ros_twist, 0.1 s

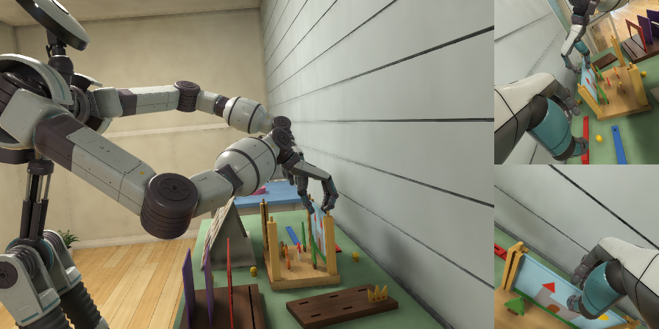R 815 6 957, 5 0 -100, 100 5 5, 22, tips 22 37 153, 30 79 154, 6 79 155. L 795 296 1004, 4 -13 -99, -30 94 -14, 44, tips 21 -25 153, 29 -90 154, 6 -90 154. Base. Camera 555 -1224 1252, 4 99 -11, 100 -5 -9

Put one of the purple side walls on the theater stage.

right_twist: {linear: {x: -0.011, y: -0.010, z: 0.148}, angular: {x: -0.08, y: 0.00, z: 0.18}}
right_gripper: {position: 0.022}
right_thumb: {thumb_x: 0.000, thumb_y: 0.000, thumb_z: 0.000}
right_index: {index_x: 0.000, index_y: 0.000, index_z: 0.000}
right_middle: {middle_x: 0.000, middle_y: 0.000, middle_z: 0.000}
left_twist: {linear: {x: 0.000, y: 0.000, z: 0.000}, angular: {x: 0.00, y: 0.00, z: 0.00}}
left_gripper: {position: 0.044}
left_thumb: {thumb_x: 0.000, thumb_y: 0.000, thumb_z: 0.000}
left_index: {index_x: 0.000, index_y: 0.000, index_z: 0.000}
left_middle: {middle_x: 0.000, middle_y: 0.000, middle_z: 0.000}
cmd_vel: {linear: {x: 0.000, y: 0.000}, angular: {z: 0.00}}
